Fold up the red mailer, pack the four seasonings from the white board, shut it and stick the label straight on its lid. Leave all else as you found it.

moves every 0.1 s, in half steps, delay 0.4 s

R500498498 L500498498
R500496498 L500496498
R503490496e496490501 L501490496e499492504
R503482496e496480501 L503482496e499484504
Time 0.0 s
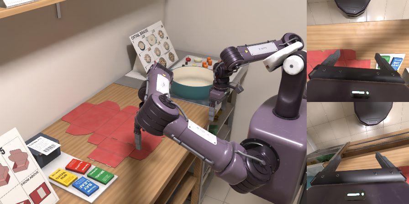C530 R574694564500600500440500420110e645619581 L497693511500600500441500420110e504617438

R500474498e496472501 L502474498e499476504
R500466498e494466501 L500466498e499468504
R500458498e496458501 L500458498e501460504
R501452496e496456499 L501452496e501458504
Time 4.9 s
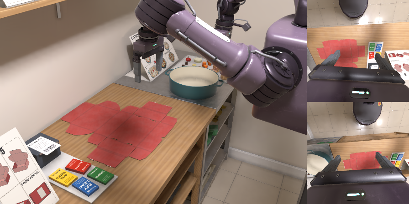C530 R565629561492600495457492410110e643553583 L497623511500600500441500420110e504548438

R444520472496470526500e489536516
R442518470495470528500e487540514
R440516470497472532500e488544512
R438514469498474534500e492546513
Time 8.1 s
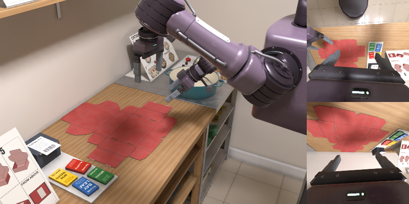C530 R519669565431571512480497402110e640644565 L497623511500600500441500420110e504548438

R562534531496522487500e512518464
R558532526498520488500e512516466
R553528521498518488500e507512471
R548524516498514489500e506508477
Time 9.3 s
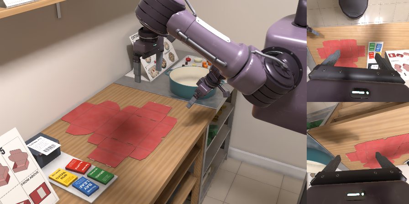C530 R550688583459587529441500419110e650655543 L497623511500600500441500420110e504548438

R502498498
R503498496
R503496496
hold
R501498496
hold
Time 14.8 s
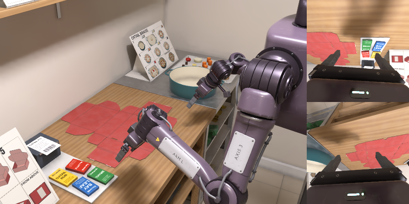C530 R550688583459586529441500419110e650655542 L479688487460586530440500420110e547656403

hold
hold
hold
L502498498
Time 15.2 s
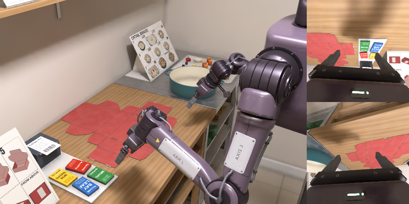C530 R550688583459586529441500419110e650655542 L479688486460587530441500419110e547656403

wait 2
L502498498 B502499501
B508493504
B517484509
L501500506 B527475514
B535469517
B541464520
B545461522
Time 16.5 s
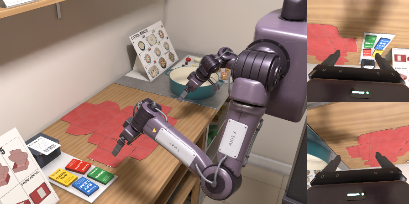C530 R539688600458586527446500416110e641655566 L474688500458587527446500416110e546656421

B522480511
B512489506
hold
hold
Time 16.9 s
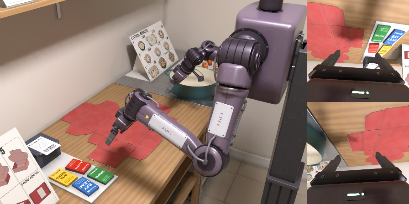C530 R522688622456587524452499412110e626655596 L464688517456587524452500412110e543656444

hold
hold
hold
hold
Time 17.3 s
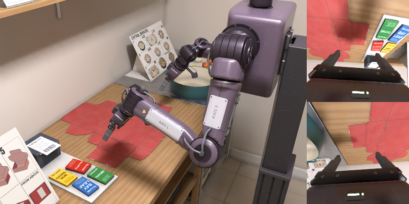C530 R519688626455587523453499412110e624656600 L462688521456587523453500412110e542656447

hold
hold
hold
hold
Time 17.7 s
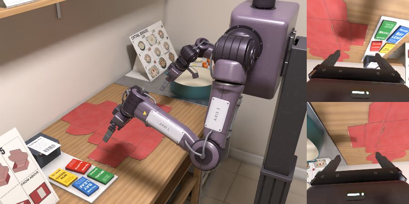C530 R519688625455586523453500412110e624655600 L463688519456587524453500412110e542656447

R470518509498500498460 L476518520498500498460
R437538522499500496460 L450538544498500498460
R424544528499500496460 L439544550499500496460
R425544526498500498500 L439544549499500496500
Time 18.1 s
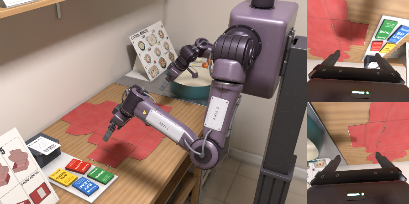C530 R519688625455586523453500412110e624655600 L463688520456587524453500412110e542656447

R427542522498500498460 L445542548498500498460
R432540521498500498460 L446540546498500498460
R432538521498500498460 L445540548498500498460
R427540522498500498460 L443542549498500498460
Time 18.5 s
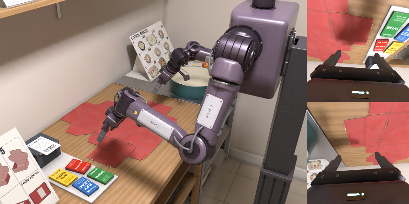C530 R508695629458588522453500412099e614654605 L453695527458588522453500412098e533654452

R427542522499500496460 L441544549498500498460
R434538521499500496460 L446540546498502498460
R462520512500500500473 L469522525500500498473
R490502500 L493502505
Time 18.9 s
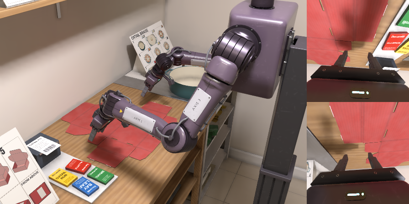C530 R491705634460589521453500412056e599651609 L440705538461590521453500412056e520651462

hold
hold
hold
hold
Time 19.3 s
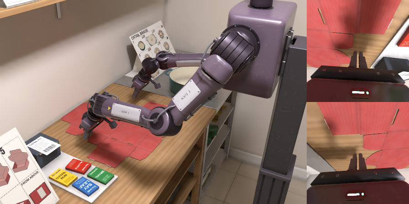C530 R477713639463591520453500412000e584646610 L428714547464591520453500412000e512646475

R498502502 L497502504
R500502502 L499502504
L502498500
hold
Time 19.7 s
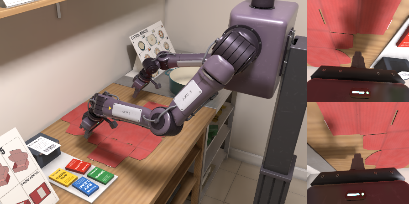C530 R477712638462590520453500412000e584646609 L429713547463591520453500412000e512646475

R502498498
hold
R500506498 L500506498
R502528498 L500528498
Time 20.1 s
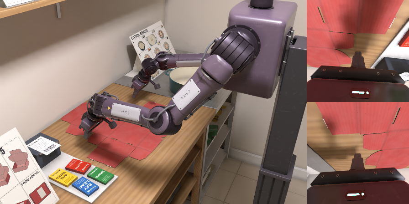C530 R477713639462590520453500412000e583646610 L428714547463591520453500412000e511646475

R503546496 L502544498
R501544496498500500500 L502542498500502502500
R499532494 L504530501
R496514487 L510514510
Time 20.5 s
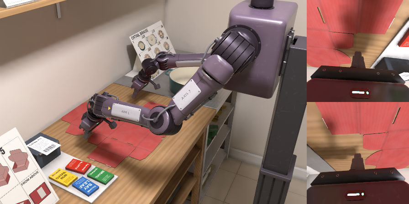C530 R477714639462590520453500412000e583646609 L428715547463591520453500412000e511646475

R493502481 L513504516
R493494483 L511496516
R495484491 L509486510
R499472496500500500500 L505476505
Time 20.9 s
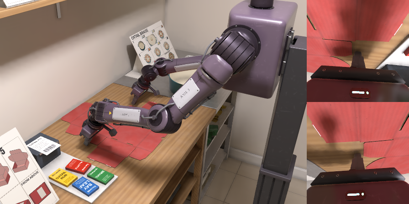C530 R476723638463591519453499412000e580645608 L428723547463591520453500412000e511645477

R500466490 L507468505
R499462484 L511462508
R495460481 L512460514
R492462478 L515462521
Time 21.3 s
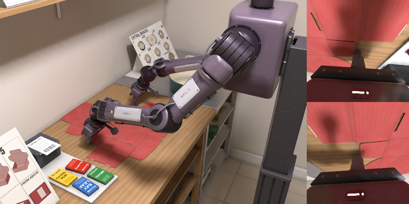C530 R475722636463591520453500412000e579645607 L429722549462591519453499412000e511646478

R488466474 L516464525
R483470467 L521470532
R479476458 L526476541e496494526
R471484446 L531482554e494492534
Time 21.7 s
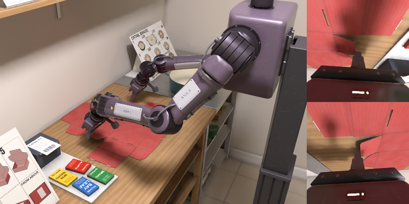C530 R474714634463591520453500412000e581646607 L431715551462591519453499412000e512646477

R466496439 L536496563
R465514441 L536520563500500498500
R469524446 L531528558
R476532449 L530532548
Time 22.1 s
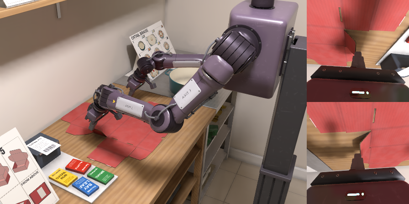C530 R471707628463591520453500412000e579646605 L434708557462590520453499412000e512646480

R483536457 L526538537
R489542468 L520542524
R493540479 L514540515
R498526489 L507524507
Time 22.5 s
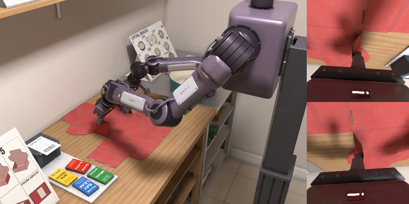C530 R463710615463591520453500412000e573645600 L441711571463591520453500412000e513645488

R502502498 L502500498
R509468508e506498515 L500470488
R513444518e516500525 L493446479
R520442528 L487440469
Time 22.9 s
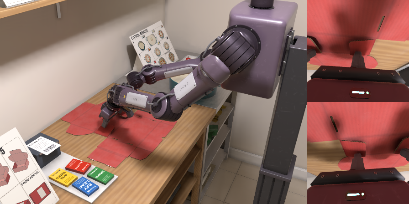C530 R460719608463591520453500412000e567643595 L444720577463591520453500412000e514644495

R525450535 L482450462
R525460543 L477462458
R525466543 L477466458
R522462538 L482462462
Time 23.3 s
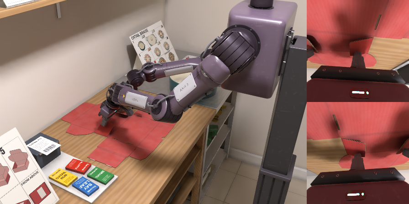C530 R461714610463591520453500412000e570644598 L444715575463591520453500412000e514645491

R530462525 L495462461
R563478513 L522478441
R589496501 L548496423e533528435
R599506490 L560508419
